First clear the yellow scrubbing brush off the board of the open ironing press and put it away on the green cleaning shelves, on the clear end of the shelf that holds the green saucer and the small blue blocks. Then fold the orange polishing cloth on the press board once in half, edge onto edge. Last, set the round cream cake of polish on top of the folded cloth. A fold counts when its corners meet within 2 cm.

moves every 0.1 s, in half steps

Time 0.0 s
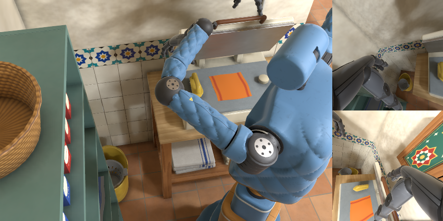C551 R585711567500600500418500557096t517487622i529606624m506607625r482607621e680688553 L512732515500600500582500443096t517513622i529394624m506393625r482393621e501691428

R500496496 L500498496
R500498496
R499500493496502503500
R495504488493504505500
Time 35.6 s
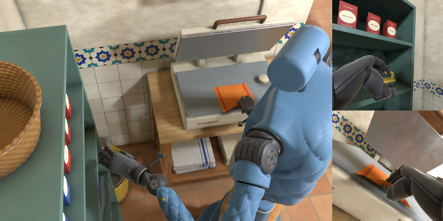C551 R597851547491587548485451586000t523554617i525567627m506567625r485576621e670783522 L451755415459552575583555508043t517483623i526424625m506424625r485424621e538754320

R497470521469500494500i499490498e515466547
R497474517469500494500i499490498
R496478519471498495500
R499482518471500495500
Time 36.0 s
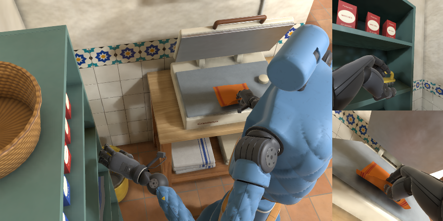C551 R596846550495596527482473595000t523555616i525569627m506567625r485576621e673776532 L450755415459552575583555508043t517483623i526424625m506424625r485424621e538754320

R500484521469500494500i499490498
R499484522469500494500
R497486526469500494500
R498490529468500496500
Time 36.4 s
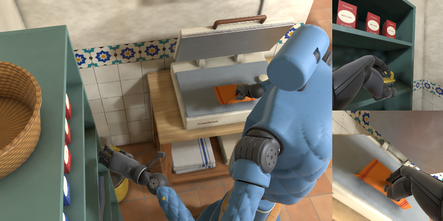C551 R595843554500600504482496598000t523556616i525570627m506567625r485576621e673769539 L451755415459552575583555508043t517483623i526424625m506424625r485424621e538754320

R495490534468500496500
R496492535469500494500
R495494541469500494500
R492496555469500494500
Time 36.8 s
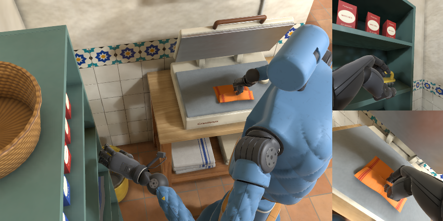C551 R594842562504598480482520596000t523556616i526570627m506567625r485576621e671763546 L451755415459552575583555508043t517483623i526424625m506424625r485424621e538754320

R489494565471500495500
R491494561475500495500
R494496547483500497500
R497498521
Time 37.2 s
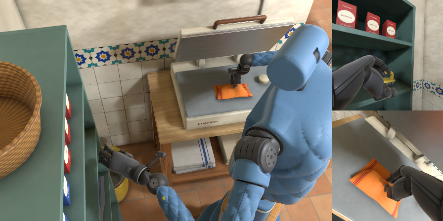C551 R592841574507592462483538591000t523556616i526570627m506567625r485576621e665761551 L450755415459552575583555508043t517483623i526424625m506424625r485424621e538754320

R500498504
R502498497500500500500i499490498
hold
hold
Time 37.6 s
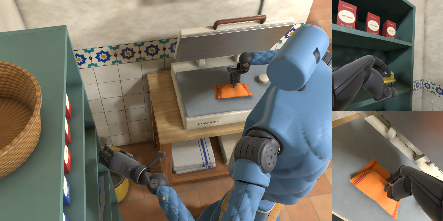C551 R592841575507592462483539590000t523556616i526570627m506567625r485576621e665761551 L451755415459552575583555508043t517483623i526424625m506424625r485424621e538754320

hold
R499500513497506501500
R497502526496512500500
R495502534494516499500
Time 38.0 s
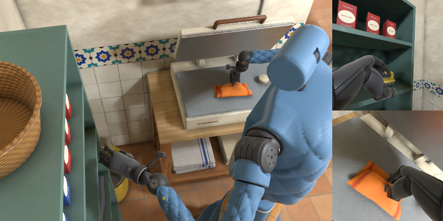C551 R591842578505591459488541590000t523556616i526570627m506567625r485576621e663762551 L451755415459552575583555508043t517483623i526424625m506424625r485424621e538754320

R496504535494516499500
R497510537495516502500
R498516536496516500500i499490498
R499520530496516500500
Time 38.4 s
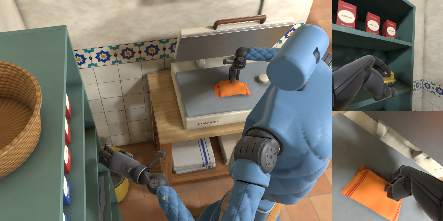C551 R590845586500589454500546589000t523556615i526570627m506567625r485576621e657765551 L451755415459552575583555508043t517483623i526424625m506424625r485424621e538754320

R501520523496514500500
R502512513
Ri499491498
hold
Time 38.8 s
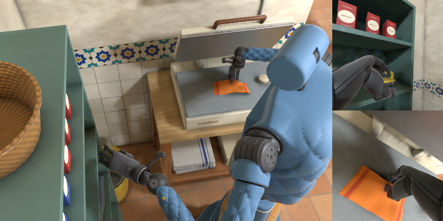C551 R590847589498588453504547588000t523557615i526570627m506567625r485576621e654766551 L451755415459552575583555508043t517483623i526424625m506424625r485424621e538754320

Ri499491499
Ri499492499
hold
Ri499490499m500495500r500495500
Rr500495501
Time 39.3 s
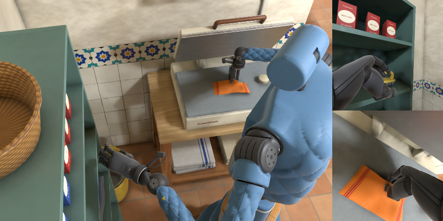C551 R590847589498588453504547588000t523557615i526571627m506564625r485574621e654766551 L451755415459552575583555508043t517483623i526424625m506424625r485424621e538754320

Rr500495501
Ri499489498r501494501
Rr501493500
Rr501493500
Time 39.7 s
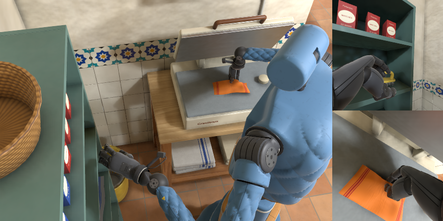C551 R590847589498588453504547588000t523557615i526571627m506562625r486566622e654766551 L451755415459552575583555508043t517483623i526424625m506424625r485424621e538754320

Rr501493499
hold
hold
hold
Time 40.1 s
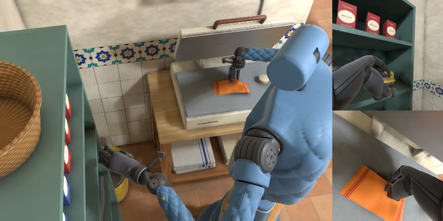C551 R590847589498588453504547588000t524557615i526571627m506562625r486560621e654766551 L451755415459552575583555508043t517483623i526424625m506424625r485424621e538754320

hold
R500496500500502491500
R498494499500502484500
R496494500500500479500
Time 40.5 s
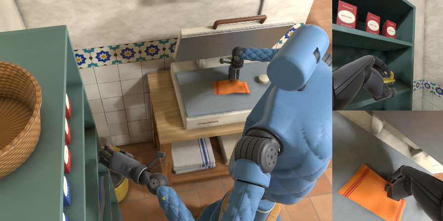C551 R590847589505588453508547588000t524557615i526571627m506562625r486560621e651767551 L451755415459552575583555508043t517483623i526424625m506424625r485424621e538754320

R497492498500498479500
R497492498500500479500
R498492499500500479500
R498492499500500479500
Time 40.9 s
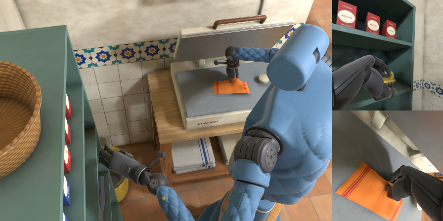C551 R589846589519586453515545588000t524557615i526571627m506562625r486560621e643767552 L451755415459552575583555508043t517483623i526424625m506424625r485424621e538754320

R498494499501500478500
R497494498500500479500
R498494499500500479500
R500494500501500482500
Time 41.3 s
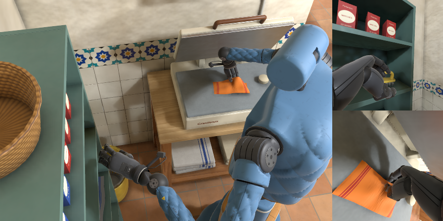C551 R589845588532582453522542588000t524557615i526571627m506562625r486560621e634767552 L450755415459552575583555508043t517483623i526424625m506424625r485424621e538754320

R498496499502500485500
R501496498500500491500
hold
hold
hold
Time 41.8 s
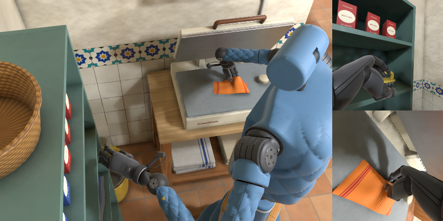C551 R589844588536581453524540588000t524557615i526571627m506562625r486560621e629767551 L451755415459552575583555508043t517483623i526424625m506424625r485424621e538754320

hold
hold
R503498499501500507500
R504500500500500516500
R507502499500500521500
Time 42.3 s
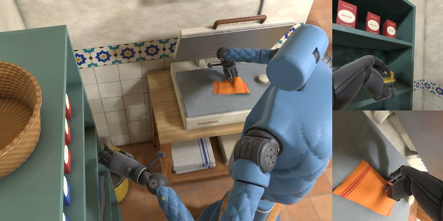C551 R589845588532582453522541588000t524557615i526571627m506562625r486560621e633767552 L450756415459552575583555508043t517483623i526424625m506424625r485424621e538754320

R507502499499500522500e543494506
R504502500499500522500
R504502500500500521500
R505502498500500521500
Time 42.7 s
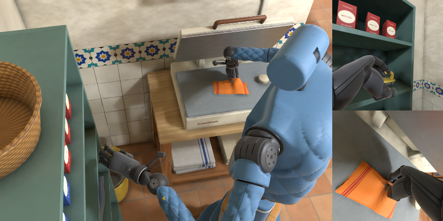C551 R589846589519586453515545588000t524557615i526571627m506562625r486560621e642767552 L451755415459552575583555508043t517483623i526424625m506424625r485424621e538754320

R505502498501500523500
R505502498501500523500
R505502498500500521500
R505502498499500518500
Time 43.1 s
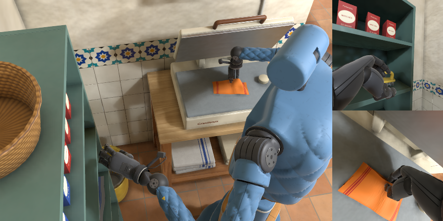C551 R589847588504588453507546588000t524557615i526571627m506562625r486560621e650766552 L451755415459552575583555508043t517483623i526424625m506424625r485424621e538754320

R505502498500500516500
R503500499
hold
hold
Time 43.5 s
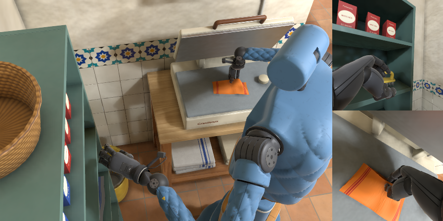C551 R590847589498588453504547588000t524557615i526571627m506562625r486560621e654766551 L451755415459552575583555508043t517483623i526424625m506424625r485424621e538754320

R500496500499500493500
R499494502502498485500
R497494501504496481500
R497492501502496480500
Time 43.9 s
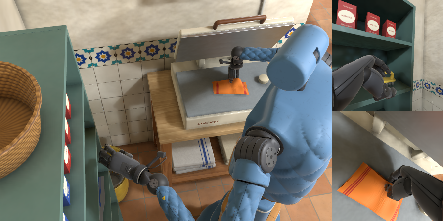C551 R589847589507589454507545589000t524557615i526571627m506562625r486560621e649766552 L451755415459552575583555508043t517483623i526424625m506424625r485424621e538754320

R499492502502496480500
R497492501504496481500
R499494502505496480500
R497492501503496479500
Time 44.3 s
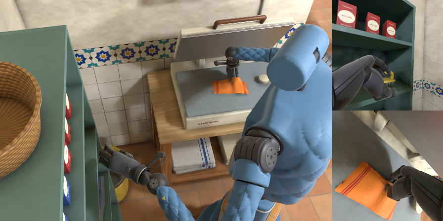C551 R589846589521588457511542590000t524557615i526571627m506562625r486560621e642767552 L451755415459552575583555508043t517483623i526424625m506424625r485424621e538754320

R497492501502496480500
R497494501503496483500
R500494500503496483500
R500494500502496485500
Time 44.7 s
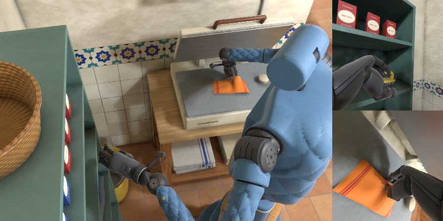C551 R589845590534584459514539591000t524558615i526571627m506562625r486560621e635767552 L450755415459552575583555508043t517483623i526424625m506424625r485424621e538754320

hold
R501498498501500498500
R503498499
hold
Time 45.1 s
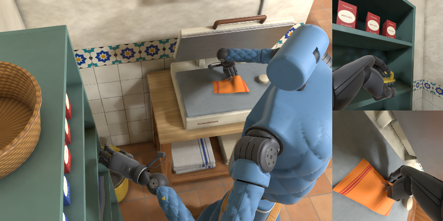C551 R589844590538583459515538591000t524558615i526571627m506562625r486560621e633767552 L451755415459552575583555508043t517483623i526424625m506424625r485424621e538754320

hold
Rm500505500r499505499
hold
Rr499506500
Rr499508501
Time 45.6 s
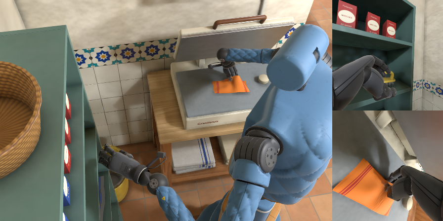C551 R589844590538583459515538591000t524558615i526571627m506567625r486565620e633767552 L451755415459552575583555508043t517483623i526424625m506424625r485424621e538754320

Rr499508501
Rr499507500
hold
hold
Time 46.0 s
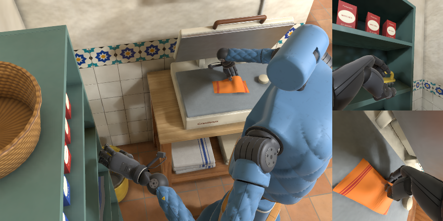C551 R589844590538583459515538591000t524557615i526571627m506567625r485574621e633767552 L451755415459552575583555508043t517483623i526424625m506424625r485424621e538754320

hold
hold
hold
R504498497
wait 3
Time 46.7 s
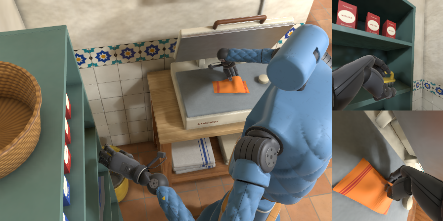C551 R589844590538583459515538591000t523557615i526571627m506567625r485574621e633767552 L451755415459552575583555508043t517483623i526424625m506424625r485424621e538754320

R498498499501500507500
R496500500498500515500
R497502498498500520500
R497502498498500520500
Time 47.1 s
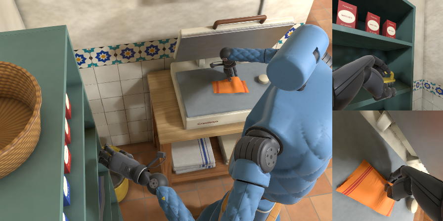C551 R588845590528587459510540591000t524557615i526571627m506567625r485574621e637767552 L451755415459552575583555508043t517483623i526424625m506424625r485424621e538754320

R496502500500500521500
R491502500500500521500
R491502500498500520500
R491502500498500520500
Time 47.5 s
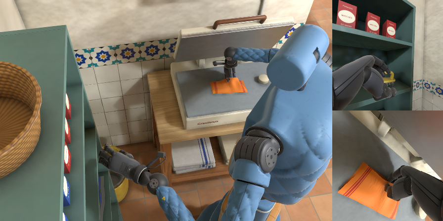C551 R585846590515589458504542591000t524557615i526571627m506567625r485574621e642767552 L451755415459552575583555508043t517483623i526424625m506424625r485424621e538754320

R491502500500500521500
R492502498501500519500
R492502498499502518500
R492502498498502515500
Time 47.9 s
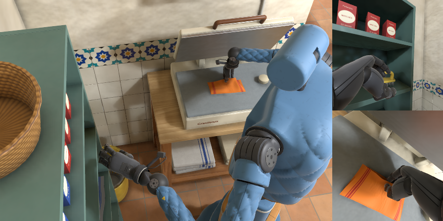C551 R582847590503591458499542591000t524557615i526571627m506567625r485574621e647768551 L451755415459552575583555508043t517483623i526424625m506424625r485424621e538754320

R496500500500500509500
hold
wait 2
Rt500502500
Rt496481507
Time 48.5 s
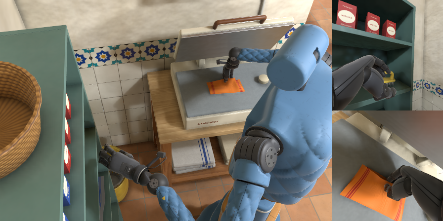C551 R582847590501591458498542591000t523557616i526571627m506567625r485574621e647768551 L451755415459552575583555508043t517483623i526424625m506424625r485424621e538754320

Rt496480507
Rt497481506i499490498
Rt497482503i499494499
Rt497483502
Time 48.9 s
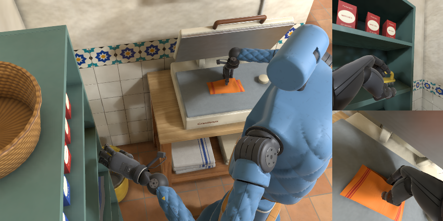C551 R582847590501591458498542591014t519532623i524558625m506567625r485574621e647768551 L451755415459552575583555508043t517483623i526424625m506424625r485424621e538754320

Rt498484501
hold
hold
hold
hold
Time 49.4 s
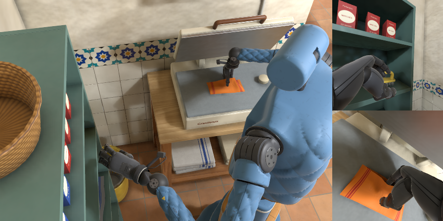C551 R582847590501591458498542591026t517519624i524556625m506567625r485574621e647768551 L451755415459552575583555508043t517483623i526424625m506424625r485424621e538754320

hold
Ri500505501m500506500
hold
Ri500505500
Ri500505500
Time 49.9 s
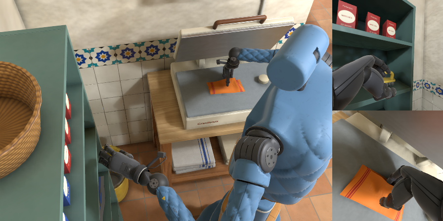C551 R582847590501591458498542591031t517519624i525561626m506573625r485574621e647768551 L451755415459552575583555508043t517483623i526424625m506424625r485424621e538754320

Ri500505500
Ri500505500
Ri500505500
Ri500505500
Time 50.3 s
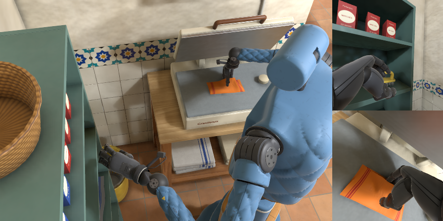C551 R582847590501591458498542591035t517519624i525568626m506573625r485574621e647768551 L451755415459552575583555508043t517483623i526424625m506424625r485424621e538754320

Ri500505500
Ri500505500
Ri500503499
hold
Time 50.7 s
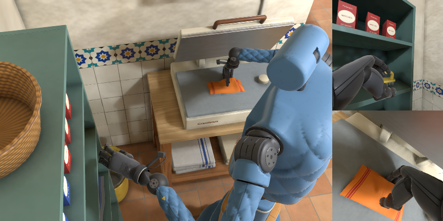C551 R582847590501591458498542591038t517519624i526573625m506573625r485574621e647768551 L451755415459552575583555508043t517483623i526424625m506424625r485424621e538754320

hold
hold
R516498500
R531498502
R537496503
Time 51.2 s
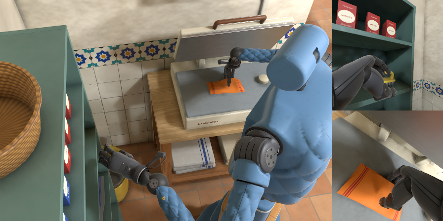C551 R585847590501591458498542591038t517519624i526573625m506573625r485574621e650767551 L450755415459552575583555508043t517483623i526424625m506424625r485424621e538754320

R536496502
R534496501e524484507
R530498501
R518498501
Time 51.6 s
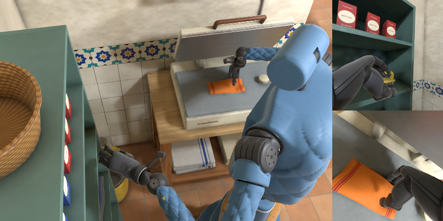C551 R592847591501591458498542591038t517519624i526573625m506573625r485574621e656764552 L451755415459552575583555508043t517483623i526424625m506424625r485424621e538754320

hold
hold
hold
R500492516507500499500t500496500i501506500m500506500r500505500
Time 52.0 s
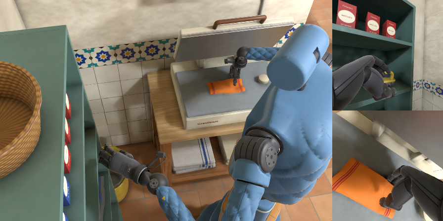C551 R592847591501591458498542591038t517519624i526573625m506573625r485575621e656764552 L451755415459552575583555508043t517483623i526424625m506424625r485424621e538754320

R499486530514500499500t500490500i501511500m500511500r499510500
R499472530518500501500t500485500i501515500m500516500r499515500
R504458521522500501500t500485500i501515500m500516500r499515500
R525446512525498500500
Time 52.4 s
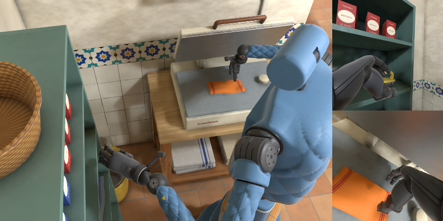C551 R592841598501596472498528596072t517503624i528591625m506591625r483592621e658762553 L450755415459552575583555508043t517483623i526424625m506424625r485424621e538754320

R551442503527496501500
R579460499524492502500
R596484497517490503500t500499500
R603498496512490502500
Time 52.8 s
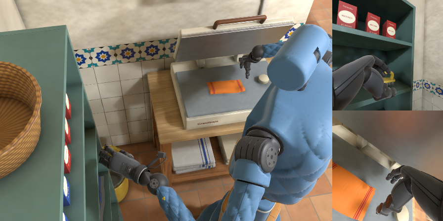C551 R610834598500599488491512599078t517500624i528593625m506594625r483594621e675748554 L451755415459552575583555508043t517483623i526424625m506424625r485424621e538754320

R602500498513490501500
R599500496513490501500
R593498495512492502500
R576498495509494500500
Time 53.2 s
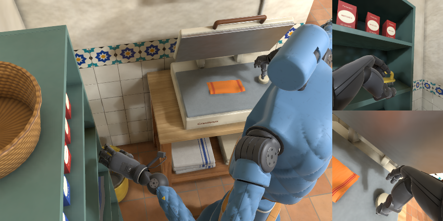C551 R630834598500600498484502599078t517499624i528593625m506594625r483594621e682729555 L451755415459552575583555508043t517483623i526424625m506424625r485424621e538754321

R556498495506494501500
R529498498
R510498499
hold
hold
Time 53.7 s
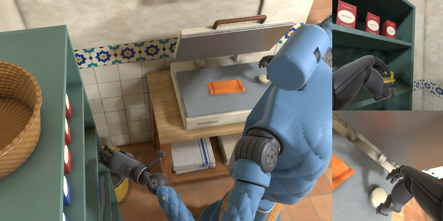C551 R635835598499600500482500598078t517499624i528593625m506594625r483594621e681723557 L451755415459552575583555508043t517483623i526424625m506424625r485424621e538754321

R503518499
R504538497
R502546497
R501542498e504556484
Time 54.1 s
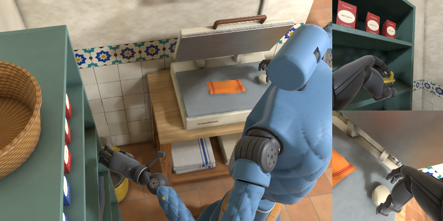C551 R636841598500600500482500598078t517499624i528593625m506594625r483594621e684732554 L451755415459552575583555508043t517483623i526424625m506424625r485424621e538754321

R501540498
R501532498
R501518498
hold
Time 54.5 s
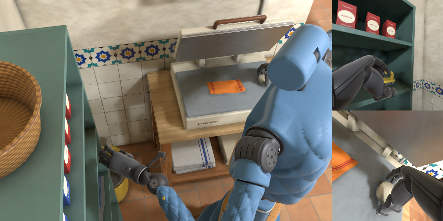C551 R636849598500600500482500598078t517499624i528593625m506594625r483594621e684740551 L451755415459552575583555508043t517483623i526424625m506424625r485424621e538754320

hold
hold
Rt500504500i500496500m500496500r501494500
hold
Rt500504500i500496500m500496500r501494500
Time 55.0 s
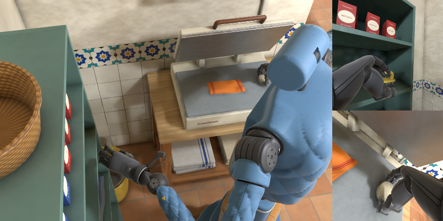C551 R636849598500600500482500598071t517503624i528590625m506591625r484589621e684740551 L451755415459552575583555508043t517483623i526424625m506424625r485424621e538754320

Rt500504500i500496500m500495500r500495500
Rt500504500i500496500r500495500
Rt500504500i500496500m500495500r500495500
Rt500504500i500496500m500495500r500495500
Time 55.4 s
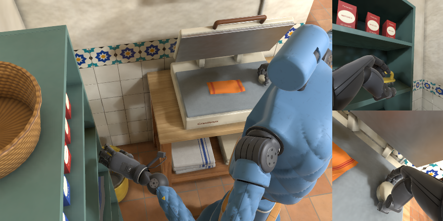C551 R636849598500600500482500598062t517507624i527585625m506586625r484583621e684740551 L451755415459552575583555508043t517483623i526424625m506424625r485424621e538754320

Rt500504500i500495500m500495500r500495500
Rt500504500i500495500m500494500r500495500
Rt500504500i500495500m500494500r500495500
Rt500499500i500495500m500500499r500495500
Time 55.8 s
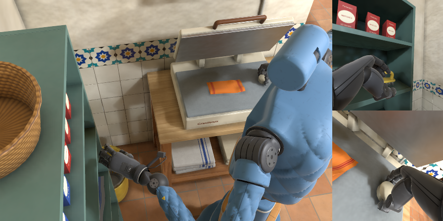C551 R636849598500600500482500598055t517509624i527580625m506581625r485577621e684740551 L451755415459552575583555508043t517483623i526424625m506424625r485424621e538754320

Rt500503500i500499500m500499499r500498500
Rt500510500i500498500m500498499
Rt501515499i500495499m500496499
hold
Rt501514499i499492499m500493499r500499500
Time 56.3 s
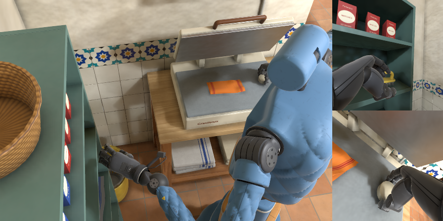C551 R636849598500600500482500598053t517511624i527580625m506582624r485575621e684740551 L451755415459552575583555508043t517483623i526424625m506424625r485424621e538754320

hold
hold
R491476495r500499500
R478456494
R455448491
